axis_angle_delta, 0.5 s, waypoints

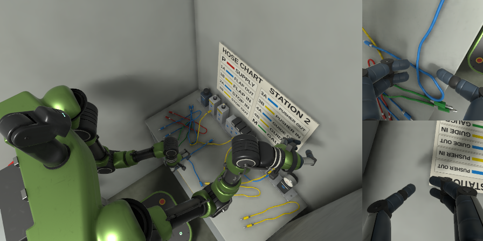R 644 -296 567, 82 0 -57, -15 97 -21, 24, tips 0 -21 145, 12 20 147, -12 20 147. L 388 83 47, 47 0 -88, -87 -17 -46, 41, tips 0 30 129, 12 -27 130, -12 -29 131. Base. Camera 212 -380 1277, 22 48 -85, 83 -54 -10

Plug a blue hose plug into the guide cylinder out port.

right position: 0.0 0.0 0.0; gripper: 2.4; thumb: 0.0 0.0 0.0; index: 0.0 0.0 0.0; middle: 0.0 0.0 0.0
left position: 0.0 0.1 1.9; rotation: 0.45 -0.55 -0.70 6.9; gripper: 4.2; thumb: 0.0 0.0 0.0; index: 0.0 -0.1 0.0; middle: 0.0 -0.1 0.0
base: 0.0 0.0 0.0
